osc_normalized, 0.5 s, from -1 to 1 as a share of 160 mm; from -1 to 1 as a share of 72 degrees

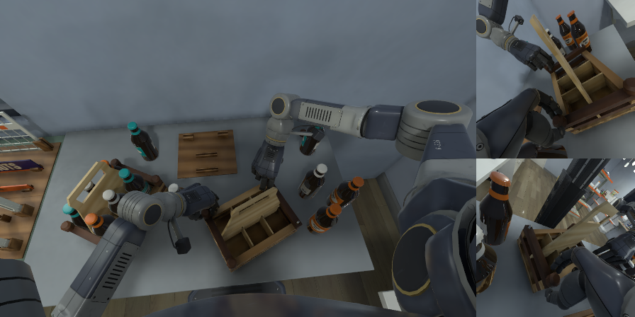R 395 -135 109, 0 -1 -100, -88 47 0, 37, tips 15 21 124, 24 73 125, 7 73 126, -10 41 66, -21 39 59. L 307 67 111, 0 0 -100, -53 85 0, 20, tips 15 -28 125, 25 -62 126, 6 -63 125, -10 -43 56, -22 -42 51. Base. Head -6 60. Camera 100 -6 774, 49 -5 -87, -10 -99 0

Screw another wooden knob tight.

[-0.002, 0.000, 0.004, 0.000, 0.000, 0.000, 0.45, 0.000, 0.036, 0.000, 0.000, -0.037, 0.000, -0.006, -0.033, -0.006, 0.000, 0.000, 0.000, 0.000, 0.000, 0.000, -0.001, -0.002, 0.001, 0.000, 0.000, 0.000, 0.90, 0.000, 0.000, 0.000, 0.000, 0.000, 0.000, 0.000, 0.000, 0.000, 0.000, 0.000, 0.000, 0.000, 0.000, 0.000, 0.000, 0.000, 0.000, 0.000, 0.000]
